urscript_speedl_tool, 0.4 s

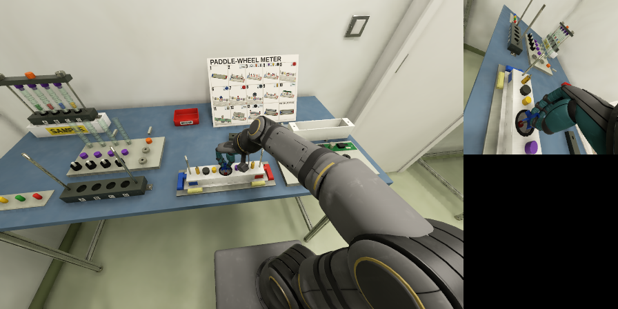R -21 445 371, -3 100 3, -83 -4 56, 4, tips 12 31 104, 20 47 106, 5 48 105. Base. Head -7 47. Camera 529, 0 73 68, 100 0 0

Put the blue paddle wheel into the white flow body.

speedl(in_tool([-0.002, -0.002, 0.024, 0.00, 0.00, 0.00]), a=5)
rq_move(255)
set_thumb([0.000, 0.000, 0.000])
set_index([0.000, 0.000, 0.000])
set_middle([0.000, 0.000, 0.000])
set_base([0.000, 0.000, 0.000])
set_head([0.00, 0.00])
